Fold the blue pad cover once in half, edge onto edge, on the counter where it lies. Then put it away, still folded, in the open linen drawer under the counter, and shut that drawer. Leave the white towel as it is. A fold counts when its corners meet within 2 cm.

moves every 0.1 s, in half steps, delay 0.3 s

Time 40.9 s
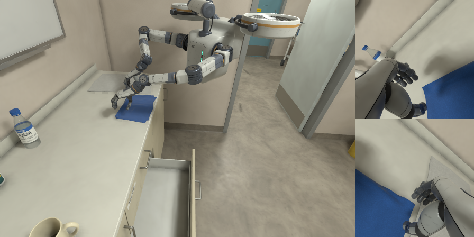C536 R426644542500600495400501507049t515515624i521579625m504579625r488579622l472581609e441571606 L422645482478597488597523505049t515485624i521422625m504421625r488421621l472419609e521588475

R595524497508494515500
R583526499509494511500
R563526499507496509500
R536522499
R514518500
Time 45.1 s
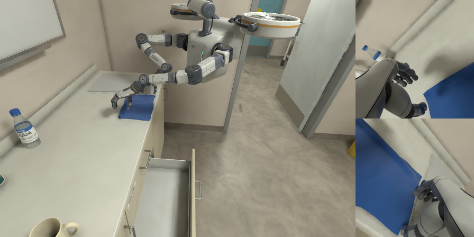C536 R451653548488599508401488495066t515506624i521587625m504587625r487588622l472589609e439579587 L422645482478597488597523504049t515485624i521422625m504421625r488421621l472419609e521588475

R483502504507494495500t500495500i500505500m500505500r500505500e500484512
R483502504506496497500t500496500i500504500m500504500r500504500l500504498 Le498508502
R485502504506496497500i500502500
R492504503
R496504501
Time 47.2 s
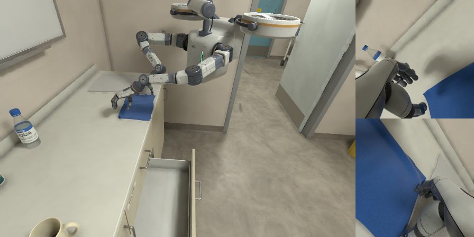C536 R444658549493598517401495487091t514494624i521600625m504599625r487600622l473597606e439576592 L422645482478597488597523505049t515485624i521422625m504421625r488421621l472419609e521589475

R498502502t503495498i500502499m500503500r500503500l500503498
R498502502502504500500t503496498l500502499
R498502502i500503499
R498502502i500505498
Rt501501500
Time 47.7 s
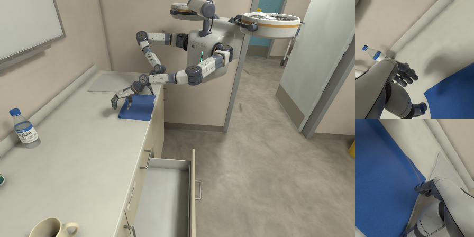C536 R444658550494598517401496490096t515488623i521602625m504604625r487605621l472603603e439576593 L422645482478597488597523504049t515485624i521422625m504421625r488421621l472419609e521589475

Rt501503501i500505498
Rt501504501
Rt501505501i500506498
R498500500t501505501
hold
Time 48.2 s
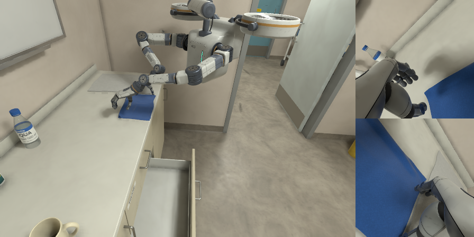C536 R443658550495598518401496491096t517486622i521603625m504605625r487606622l472604602e439576592 L422645482478597488597523504049t515485624i521422625m504421625r488421621l472419609e521589475

Rt500503501i500499500
Rt499503501
R500496500t501502501i500498501
R500486500t499504501i500497501m500498500r500498500l500498501
R502484500498500502500t498502501r500497500
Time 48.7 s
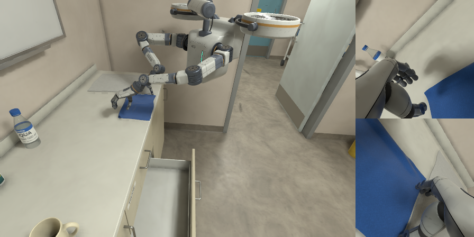C536 R443658550495598518400496491096t517490622i521607624m504605625r487606622l472604602e439576593 L422645482478597488597523504049t515485624i521422625m504421625r488421621l472419609e521589475

R506486499498502502500t498500501i500497501r500499500l501500500
R508490497498502502500t499503502i500496501r500493500l500495503
R510496497495502503500t500510502i500494501m500498500r500494500l500495503
R512500498495502503500t500503500m500495500r500496500l500497502
R512500498497502504500t500501499i500497500m500495500r500498500l500498501
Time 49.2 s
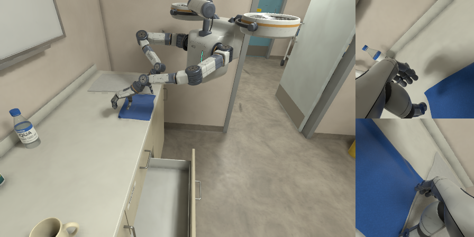C536 R444655550494598517400495492096t515493624i521603625m504604625r487604622l472603603e439575593 L422645482478597488597523504049t515485624i521422625m504421625r488421621l472419609e521589475

R510498497497502504500t500499499i500497499m500495500r500497500l500498501
R510500497496502501500i500501500m500499500r500495500l500497501
R510500497496502501500t500513501i500494501m500496500r500496500l500497501
R512500498495502503500t500504500i500495500m500495500r500496500l500498501
R512500498495502503500t500503499i500498499m500495500r500496500l500497501
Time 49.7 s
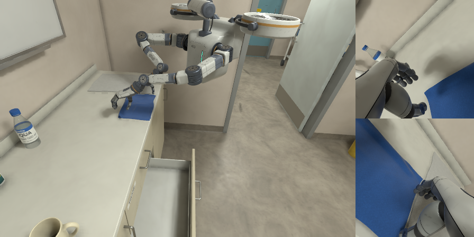C536 R447654549491599514401492494084t515498625i521596626m504598625r487597622l472597606e439576591 L422645482478597488597523505049t515485624i521422625m504421625r488421621l472419609e521589475

R512500500497502504500t500500499i500499499m500495500r500496500l501496502
R510498499497502504500t500503500i500496500m500495500r500496500l501495502
R510498497495502503500t500504500i500495500m500495500r500496500
R512500498t500504500i500495500m500495500r500495500l500496501
R512500498496502501500t500501500i500499500m500499500r500495500l500496500
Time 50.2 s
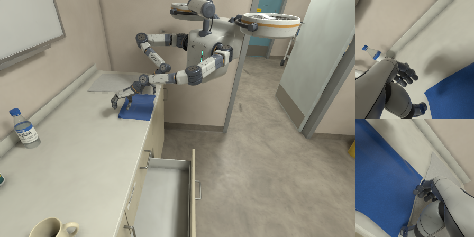C536 R450654549489599510401489496071t515505624i521591625m504591625r487590622l472591608e439578588 L422645482478597488597523504049t515485624i521422625m504421625r488421621l472419609e521589475

R510500497495502503500t500512500i500494500m500496500r500495500l500495500
R510500497495502503500t500505500i500495500m500495500r500496500
R512500498497502504500t500504500i500495500r500496500l500497500
R510500497497502504500i500496500m500495500r500498500
R508504499t500509499i500495500m500498500
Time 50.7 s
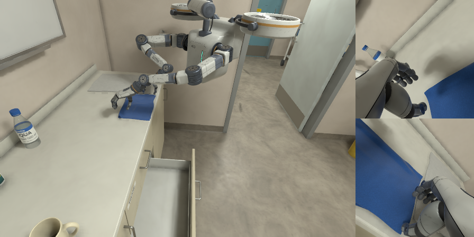C536 R453654548486599506401486498055t515514625i521583625m504585625r488582622l473584610e440580585 L422645482478597488597523504049t515485624i521422625m504421625r488421621l472419609e521589475

R504512501498500500500t501520497i500490499m500496499
R502516500t500498500i500501500m500499500
R500516500i500503500
R500510500t499488501
R500504502
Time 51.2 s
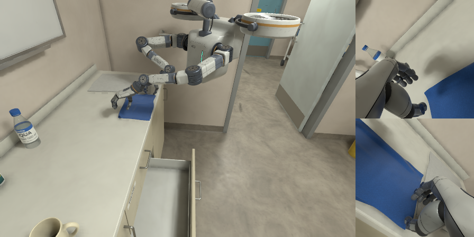C536 R455656547485599504401485500034t516527623i521574625m504579625r488580622l473581610e440582582 L422645482478597488597523504049t515485624i521422625m504421625r488421621l472419609e521589475

R497504506500500500500t500495500
R495504509t500494501
R492504513t499494501
R490504515
R488506514t497496500
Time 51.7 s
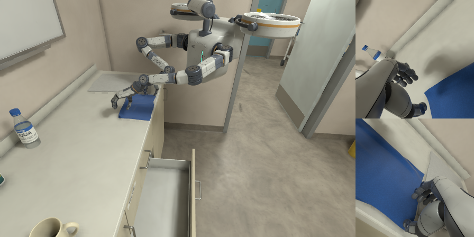C536 R455657548484599504401484500046t516517624i521578625m504579625r488580622l473581610e440583583 L422645482478597488597523505049t515485624i521422625m504421625r488421621l472419609e521589475

R488506514
R490506515t497499500
R490506515t497500500
R492506511t497501500
hold
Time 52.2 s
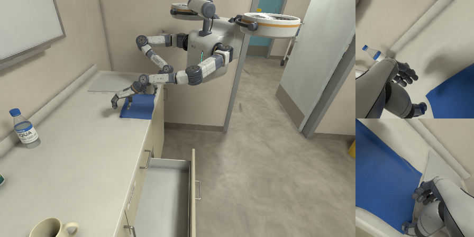C536 R452657550485599503401485500052t516512624i521578625m504579625r488580622l473581610e440582587 L422645482478597488597523505049t515485624i521422625m504421625r488421621l472419609e521589475

R497500504t497502500
R499492504t498502500
R500484502t499502500
R500478498t501501500
R500484498t502501500
